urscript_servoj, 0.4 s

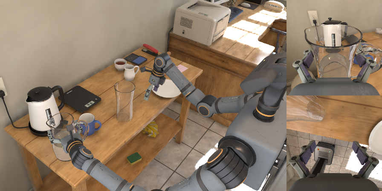R joints 48 2 73 11 -113 -5, 640 -200 135, 14 14 -98, 15 -98 -12, 106. L joints 29 24 75 73 -33 -50, 763 309 196, 94 -33 -12, -33 -94 0, 100. Torso joints 656. Camera 10 796 1066, 44 -65 -62, -80 -60 6
servoj([0.8343, 0.0418, 1.2828, 0.1883, -1.9667, -0.0900]) # right
rq_move(0) # right
servoj([0.5028, 0.4135, 1.3010, 1.2815, -0.5759, -0.8771]) # left
rq_move(14) # left
set_torso([0.656])

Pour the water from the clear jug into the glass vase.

servoj([0.6716, 0.0938, 1.5459, 0.4850, -1.9669, -0.2389]) # right
servoj([0.5077, 0.4274, 1.3029, 1.5343, -0.8264, -1.0901]) # left
rq_move(37) # left
